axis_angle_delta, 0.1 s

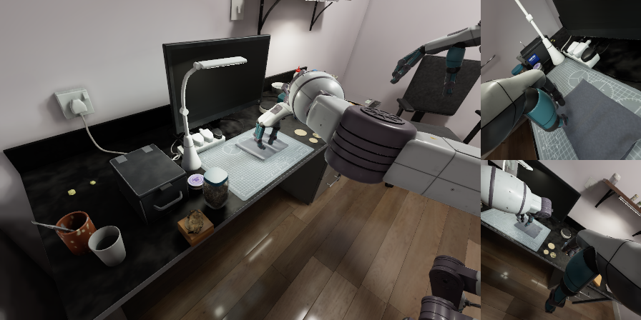R 570 -109 336, 0 0 -100, 100 0 0, 119, tips 21 -14 152, 30 130 154, 6 130 155. L 920 171 57, 0 -1 -100, -26 -97 1, 22, tips 21 -36 153, 30 -79 154, 6 -79 155. Camera 498 785 530, 53 -59 -61, -71 -70 6

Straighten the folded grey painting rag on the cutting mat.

right position: 0.1 0.0 0.0
left position: 2.3 2.6 0.1; rotation: 0.05 0.02 1.00 8.5; gripper: 2.3; thumb: 0.0 0.0 -0.1; index: 0.0 -0.1 0.0
